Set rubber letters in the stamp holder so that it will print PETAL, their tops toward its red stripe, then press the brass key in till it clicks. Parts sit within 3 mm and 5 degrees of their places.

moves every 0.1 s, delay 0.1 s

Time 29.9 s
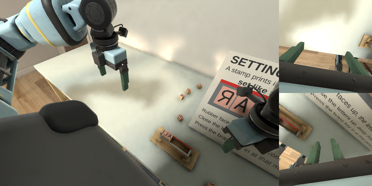C546 R565590285500600500598500522029e609548222 L478573337500600500574500433110e403537335 E542546

Re501496499 B495530429
B494532427
B494532426
B495531428
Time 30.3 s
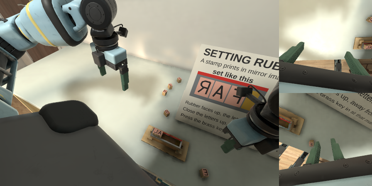C546 R565590285500600500598500522029e610547225 L478573337500600500574500433110e401537332 E542546

B495528433
B495525440
B496521450
B497516462
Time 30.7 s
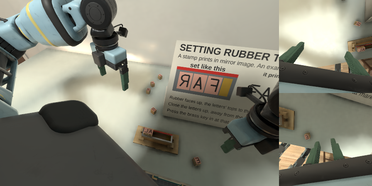C546 R565590285500600500598500522029e609547222 L478573337500600500574500433110e403537335 E542546

B498510476
B499504490
hold
hold
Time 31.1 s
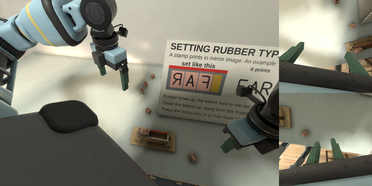C546 R565590285500600500598500522029e609547222 L478573337500600500574500433110e403537335 E542546

L509506513500501500460 B500500499
L520513528500502500460
L531519540500504500460
L537523547500505500460
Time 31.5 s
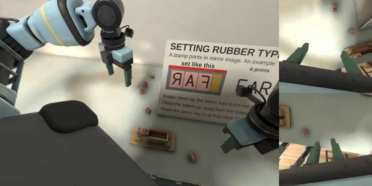C546 R565590285500600500598500522029e609547222 L486578347500600500572500431073e410539338 E542546

L539525551500505500465e540506515
L538525552501505500500e543504513
L540524552501505500500e548505511
L541524551501506499500e554507509
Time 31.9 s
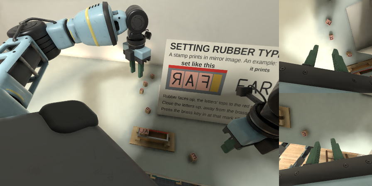C546 R565590285500600500598500522029e609547222 L502588369499600499567500426038e430541344 E542546

L537524548501506499500e552508505
L533523544501505499500e551508501
L525523533501504500500e543508498
L517521522501504500500
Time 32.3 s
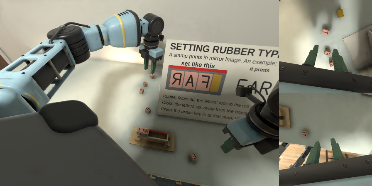C546 R565590285500600500598500522029e609547222 L516599387499600499561499421038e452545345 E542546

L509516512502503500500
L503510505502502499500
L501505501501501499500
L500501500
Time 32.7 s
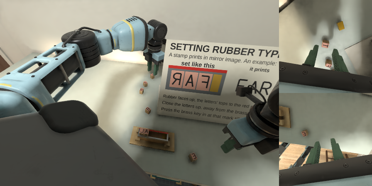C546 R565590285500600500598500522029e609547222 L518604390500600500559500419038e456547345 E542546

hold
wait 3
L499500501
hold
hold
